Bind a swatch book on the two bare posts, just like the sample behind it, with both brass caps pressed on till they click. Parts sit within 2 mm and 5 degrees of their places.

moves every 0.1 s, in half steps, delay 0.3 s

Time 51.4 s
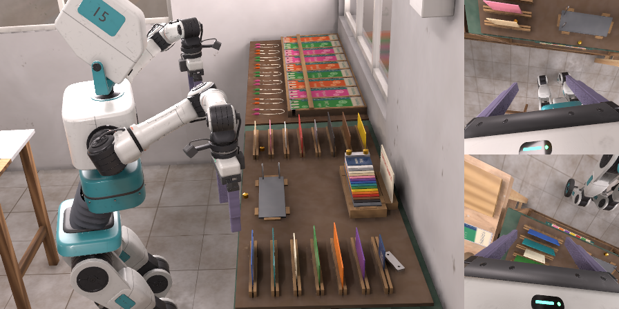C528 R484706567500600500479500598128e471656639 L458693718500600500521500402128e427649782

hold
R500496500 L500496500
R500484500e500484500 L500484500e500484500
R500466500e500466500 L500466500e500466500
R500454500e500456500 L500454500e500456500
R500448500e498452498 L500448500e500454498
R500454500e500456498 L500454500e500456498
R500460500e500460500 L500460500e500458500
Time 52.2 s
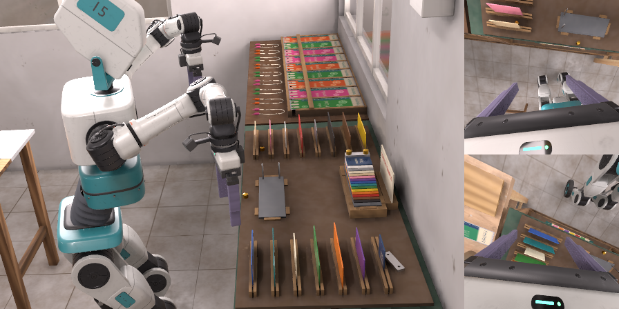C528 R484701567500600500479500598128e471652639 L458687718500600500521500402128e427646782

R500460500e500460500 L500460500e500460500
R500462500e500460500 L500460500e500462500
R500462500e500462500 L500462500e500462500
R500468500e502466500 L500468500e500464502
R500480500e502474502 L500482500e500472504
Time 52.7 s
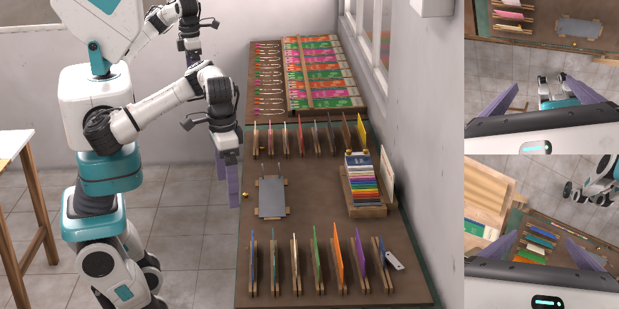C528 R484688567500600500479500598128e471640639 L458675718500600500521500402128e427633782

hold
hold
R500500500
hold
hold
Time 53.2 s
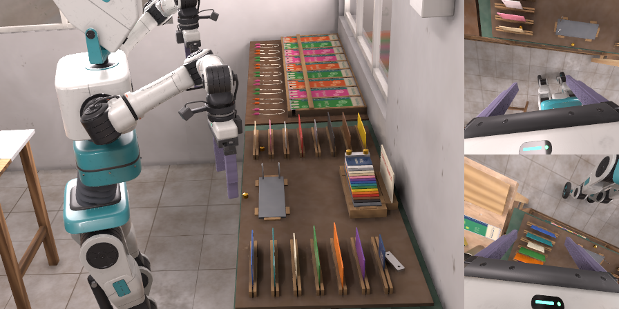C528 R484683567500600500479500598128e471632639 L458669718500600500521500402128e427625782

B504500501
B515500504
B531500509
B544501513
B552501515
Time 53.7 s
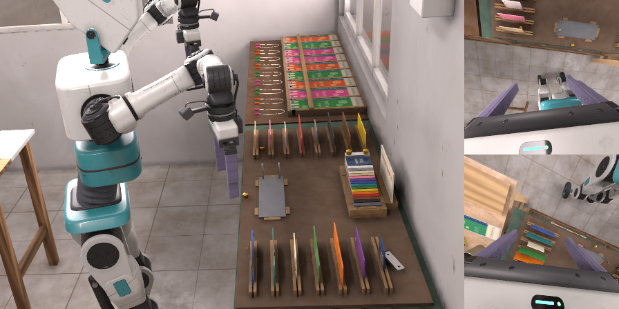C528 R485682568500600500478500598128e472632640 L459669719500600500522500402128e427626783

B553501515
B548500513
B538500511
B524500507
B509500501
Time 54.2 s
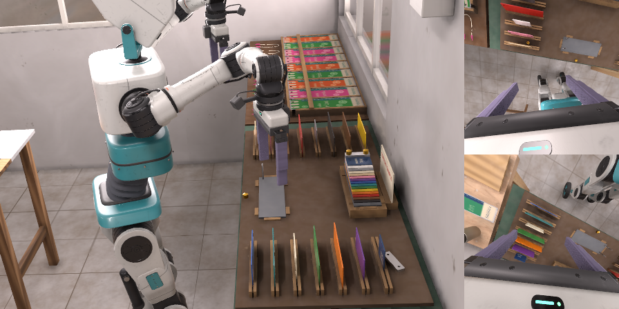C528 R516683580500600500473500596128e496632650 L482669729500600500527500404128e445626791

B500500492
B498500479
B500500465
R502502498 L504500498 B502500453
B503500443
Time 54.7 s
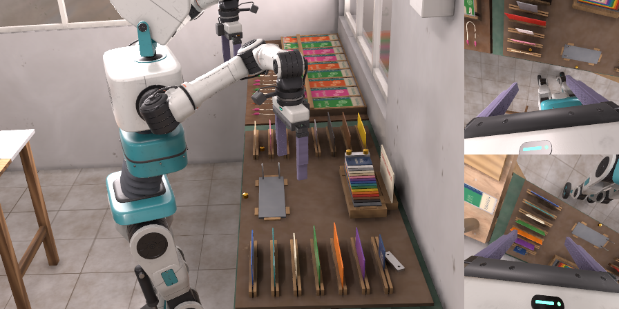C528 R524682582500600500473500596128e508632654 L490669731500600500526500404128e455626794

R498500498 B503500435
R498500498 B503500430
B503500429
B503500430
L500500500 B503500433
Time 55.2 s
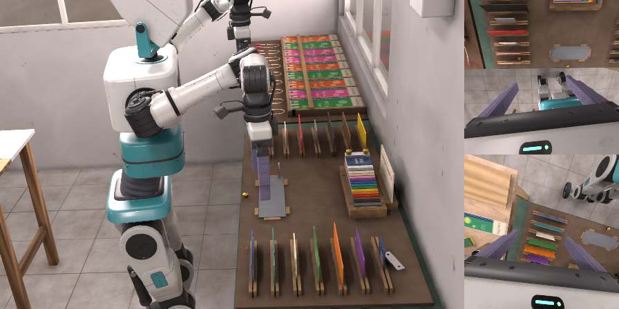C528 R502682561500600500494500600128e502632636 L500669714500600500506500400128e476625784

B503500439
B502500449
B501500460
L500500502 B501500472
R502498502 B501500486
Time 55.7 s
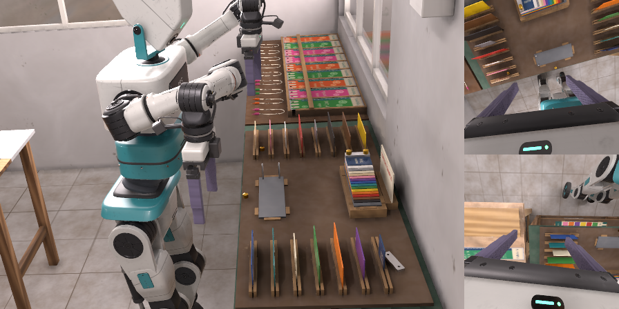C528 R470683542500600500520500598128e488632614 L507669690500600500480500402128e503625763

R504500502 L502500502
hold
L500500502
L498500500
hold
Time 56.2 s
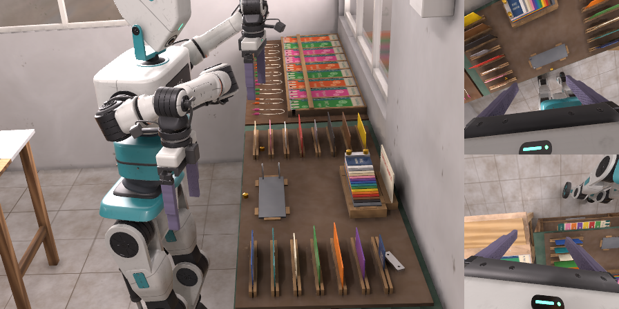C528 R460683538500600500527500596128e483632608 L508669684500600500473500404128e511625755

hold
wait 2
L504500500500502500500
L512502500498506500500
L520502501496508502500
L528502501494512502500
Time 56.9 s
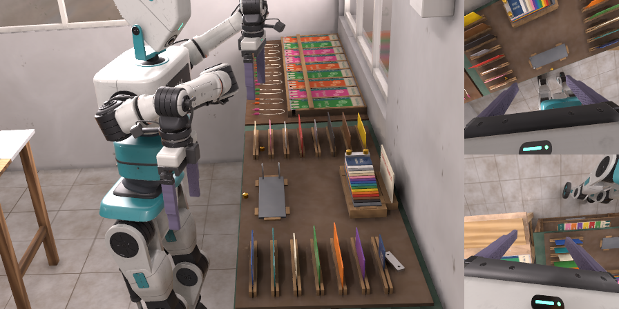C528 R460683538500600500527500596128e483632608 L508669684500600500473500404128e510625755

L536504501494516502500e502512514
L542506503494518502500e499510516
L550510508492520500500e499512518
L556512512492524498500
L561514518492526498500
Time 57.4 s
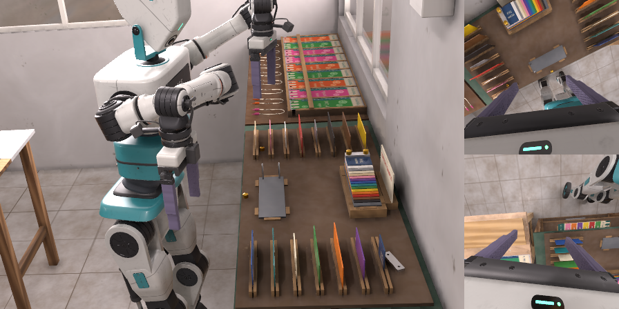C528 R460683538500600500527500596128e483632608 L515670684498600496462495408128e511628757

L569518524490526498500e501524522
L575522531492528496500e497522528
L577526539492530494500e497524528
L578532547494532492500e497530528
L578536557496532490500e495528528
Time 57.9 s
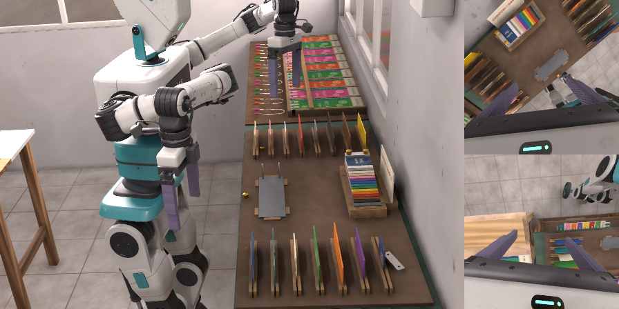C528 R460683538500600500527500596128e483632608 L532674690497599488441488420128e511634763

L576540565496532490500e493526530
L574544575498532490500e491526532
L569548582502532490500
L563550588504532490500
L555552592506532492500
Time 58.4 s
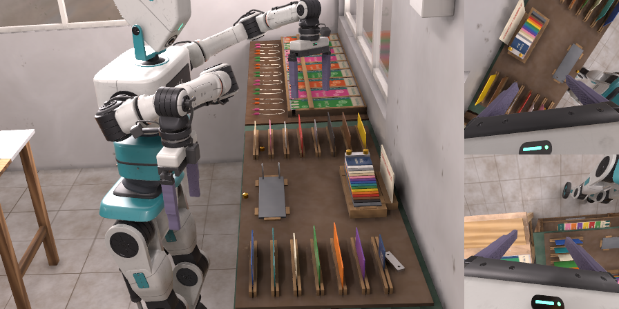C528 R460683538500600500527500596128e483632608 L554684705499599483419490443128e510642771

L547552596506532492500
L539550597508530494500
L531548599508528494500
L525546595510526496500
L517542591510524496500
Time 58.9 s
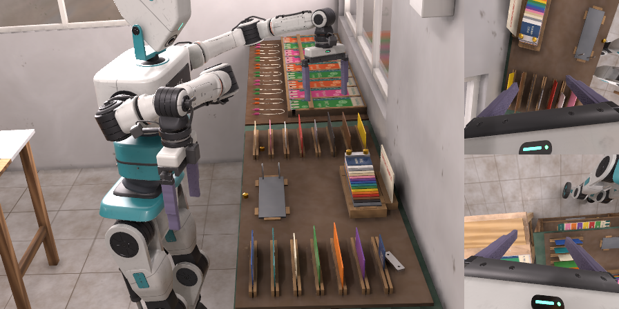C528 R460683538500600500527500596128e483632608 L569698731501599487405497470128e507649778

L511538582508522498500
L505534574508520500500
L504528564508518500500
L500522554508514500500
L499516542506510500500
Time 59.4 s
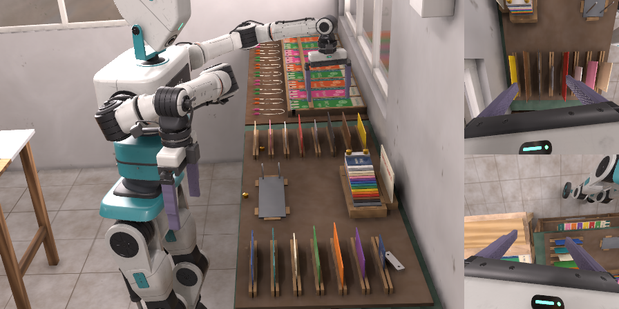C528 R460683538500600500527500596128e483632608 L574710756501600495400500494128e503654784

L499512530504508500500
L499508516
hold
hold
hold
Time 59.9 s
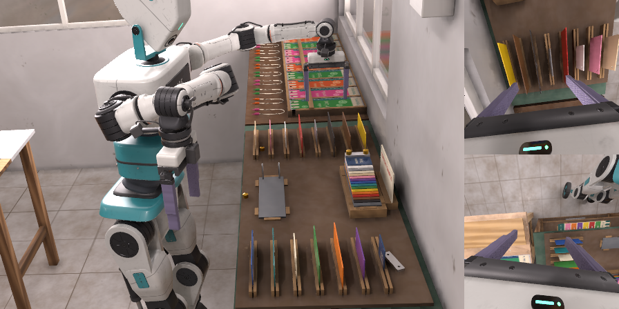C528 R460683538500600500527500596128e483632608 L574715768500600500400500505128e501656787

hold
R496500498
R490500496500498502500
R484500495498496506500e502512494
R478500493498492508500e504518492
R474500491498492508500e504518488
R466498489498490510500e505522484
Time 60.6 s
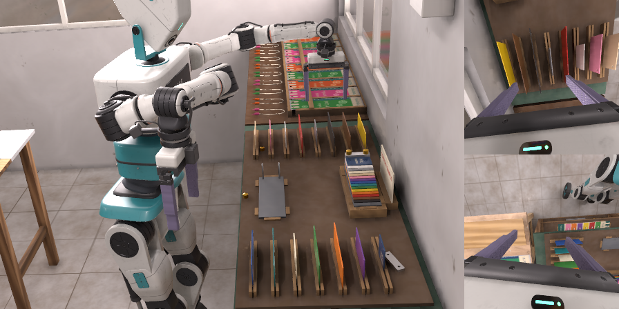C528 R459683538499600500526500597128e483632608 L574715769500600500400500505128e501656787

R460498489498488512500e505526482 L500500500
R454496488497486516500e503530478
R450492488497484518500e503534478
R446488488497484520500e503536478
R442484488499482522500e501540474
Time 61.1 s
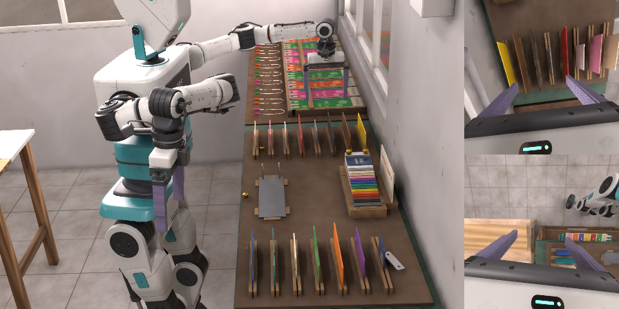C528 R451682535491600497517505598128e484638604 L574715769500600500400500505128e501656787

R438480490501478526500e499544472
R438472492503476528500e497548470
R438464496505476530500e495550470
R438458500507476534500e493550472
R442450504511476536500e489550470
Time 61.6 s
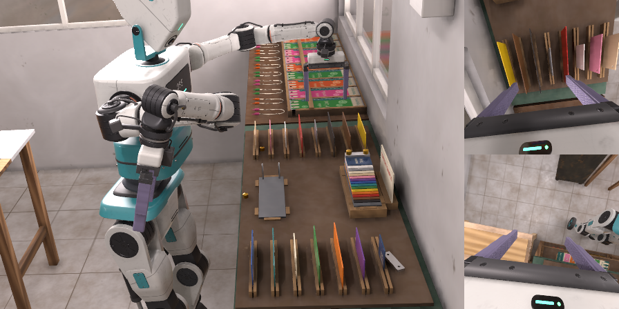C528 R436678532472596492498507600128e484648597 L574715769500600500400500505128e501657787

R446442510515476539500e487546470
R451436516519476541500e483544467
R457426523525478543500e481542467
R465420529528480545500e477540465
R475414535532484545500e475538465
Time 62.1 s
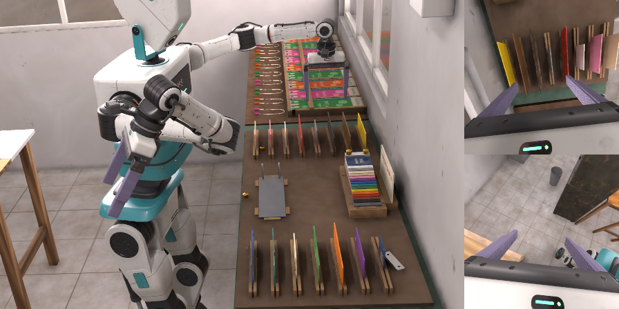C528 R419665532444582489473494596128e482661588 L574715769500600500400500505128e501657787

R487410544536490545500e473534465
R496408552540496545500e469532463
R506404560542504547500e463532459
R518400571540516549500e452534450
R527400577532532553500e434534438
